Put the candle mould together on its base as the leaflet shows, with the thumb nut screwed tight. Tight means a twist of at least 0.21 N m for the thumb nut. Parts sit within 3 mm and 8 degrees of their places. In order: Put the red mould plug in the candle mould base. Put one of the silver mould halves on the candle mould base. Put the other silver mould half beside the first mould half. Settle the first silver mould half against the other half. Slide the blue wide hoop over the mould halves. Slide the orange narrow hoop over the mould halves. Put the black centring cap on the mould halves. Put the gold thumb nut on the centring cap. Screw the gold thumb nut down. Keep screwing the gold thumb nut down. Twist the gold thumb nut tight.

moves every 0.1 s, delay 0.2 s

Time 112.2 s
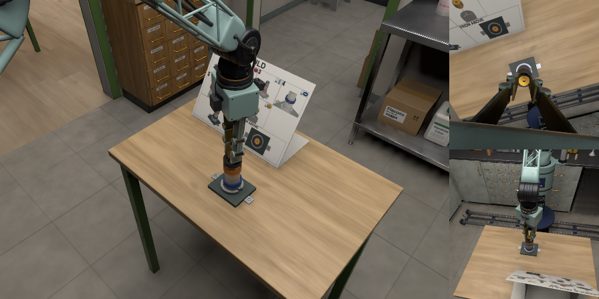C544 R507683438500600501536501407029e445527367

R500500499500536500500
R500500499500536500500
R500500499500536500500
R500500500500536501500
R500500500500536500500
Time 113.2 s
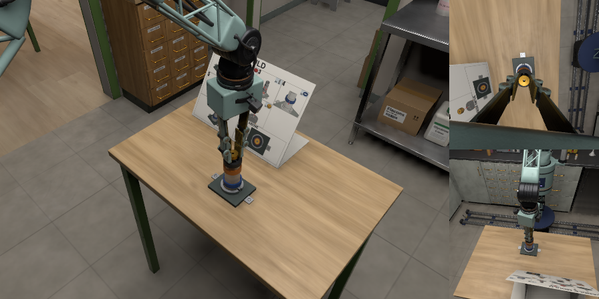C544 R508683438501600500416501445029e445527367

R500500500500536500500
R500500500500536500500
R500500500500530500500
R500500500500517500500
hold
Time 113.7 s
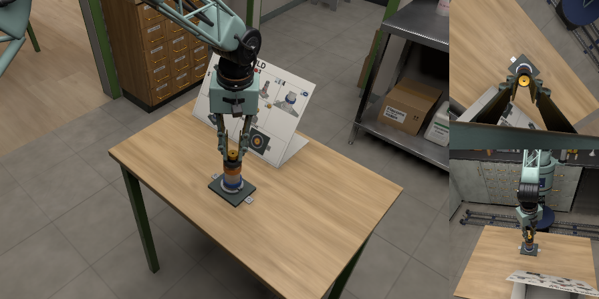C544 R508683439501600499401501510029e446527368

hold
R500500500500500500516
hold
hold
hold
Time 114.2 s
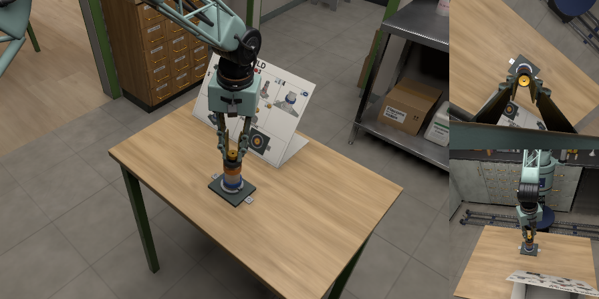C544 R508683439501600499403501525034e446527368

hold
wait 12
R500500500500495500500
R500500500500483500500
R500500500500473500500
R500500500500470500500
